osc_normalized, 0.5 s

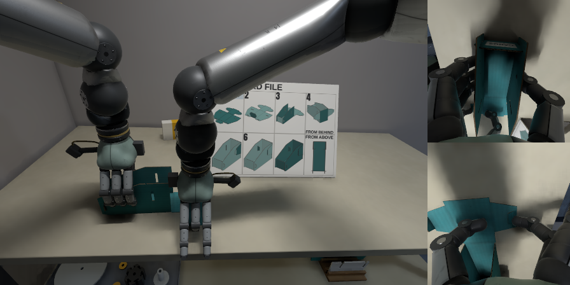R 464 67 7, 3 -1 -100, -98 22 -4, 37, tips 0 -27 129, 23 103 129, 0 28 133, -23 102 129. L 542 220 55, -1 0 -100, 98 -19 -1, 59, tips 0 38 144, 23 -38 147, 0 -38 147, -23 -39 147. Base. Camera 149 141 409, 81 -28 -52, -30 -95 6

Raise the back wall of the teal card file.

[0.008, -0.009, 0.126, -0.007, 0.013, 0.348, 0.43, 0.000, 0.000, 0.000, 0.000, 0.000, 0.000, 0.000, -0.018, -0.014, 0.000, 0.000, 0.000, 0.000, 0.000, 0.000, 0.000, 0.000, 0.000, 0.30, 0.000, 0.000, 0.000, 0.000, 0.000, 0.000, 0.000, 0.000, 0.000, 0.000, 0.000, 0.000, 0.000, 0.000, 0.000]
